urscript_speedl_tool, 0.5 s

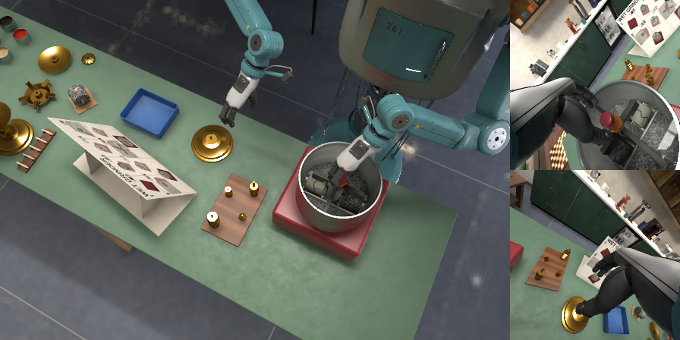R -53 1039 632, 0 100 0, -74 0 -67, 70, tips 15 5 125, 21 89 126, 4 89 125. L 221 1047 458, 0 100 0, 74 0 67, 60, tips 15 -9 124, 21 -84 126, 4 -85 125. Base. Camera 1360, -1 92 40, 100 2 0

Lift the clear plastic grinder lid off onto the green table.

speedl(in_tool([0.000, 0.000, 0.000, 0.00, 0.00, 0.00]), a=5) # right
rq_move(69) # right
set_thumb([0.000, 0.000, 0.000]) # right
set_index([0.000, 0.000, 0.000]) # right
set_middle([0.000, 0.000, 0.000]) # right
speedl(in_tool([-0.001, 0.001, 0.049, 0.00, 0.00, 0.00]), a=5) # left
rq_move(95) # left
set_thumb([0.000, 0.000, 0.000]) # left
set_index([0.000, 0.000, 0.000]) # left
set_middle([0.000, 0.000, 0.000]) # left
set_base([0.000, 0.000, 0.000])
